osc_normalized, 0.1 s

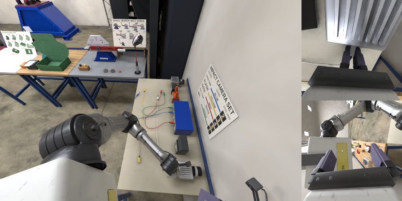R 306 -10 1274, -60 78 -19, 34 4 -94, 94. L 342 107 855, 19 -8 -98, -41 -91 0, 13. Base. Head 69 52. Camera 187 71 1664, 22 58 -78, 93 -36 0

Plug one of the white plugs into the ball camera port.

[0.000, 0.000, 0.000, 0.000, 0.000, 0.000, -1.00, 0.028, -0.013, 0.000, 0.000, 0.000, 0.000, 1.00, -0.002, 0.001, 0.001, 0.000, 0.000]
